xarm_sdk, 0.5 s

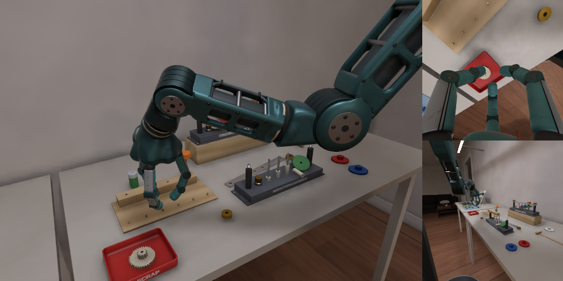R 333 433 922, 0 1 -100, -92 -39 -1, 29, tips 0 -23 152, 20 12 152, -20 11 152. Base. Camera -151 546 1257, 83 -39 -40, -44 -90 -3
arm.set_servo_cartesian([333.0, 432.6, 922.4, -179.7, 0.2, -67.1])
arm.set_gripper_position(170)
arm.move_thumb(0.0, -23.2, 152.4)
arm.move_index(20.1, 11.6, 152.1)
arm.move_middle(-19.7, 11.4, 152.1)
base.move(0.0, 0.0, 0.0)

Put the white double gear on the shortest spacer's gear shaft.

arm.set_servo_cartesian([373.3, 350.1, 944.6, -179.7, -0.2, -78.5])
arm.set_gripper_position(171)
arm.move_thumb(0.0, -23.8, 152.5)
arm.move_index(20.3, 11.3, 152.0)
arm.move_middle(-19.5, 11.8, 152.0)
